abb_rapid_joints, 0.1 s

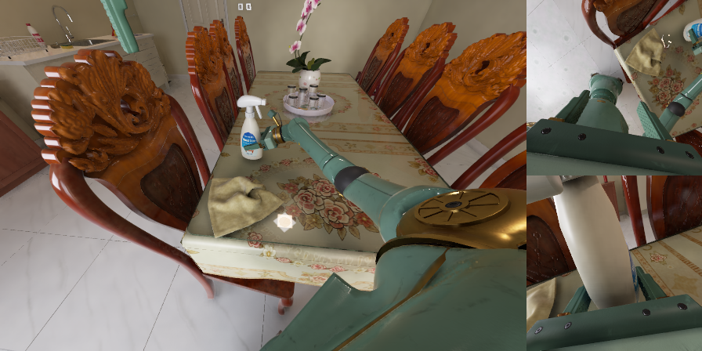R joints 50 39 -11 57 110 -65 -46, 703 -410 69, 74 52 -42, 57 -82 0, 70. L joints 156 -1 -99 63 -88 134 -163, 410 -35 470, 0 0 -100, 0 -100 0, 84. Torso joints 233. Camera 176 -52 490, 56 -45 -70, -63 -77 0
T_ROB_R: MoveAbsJ [50.2,39.4,-10.6,57.1,110.3,-65.1,-46.1], vmax, fine, tool0;
T_ROB_R: g_MoveTo 69.8;
T_ROB_L: MoveAbsJ [156.0,-1.0,-98.7,62.8,-87.7,134.4,-162.6], vmax, fine, tool0;
T_ROB_L: g_MoveTo 84.0;
Set_torso [232.8];

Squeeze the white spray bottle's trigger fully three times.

T_ROB_R: MoveAbsJ [50.1,39.4,-10.7,57.3,110.2,-65.1,-45.9], vmax, fine, tool0;
T_ROB_R: g_MoveTo 59.8;
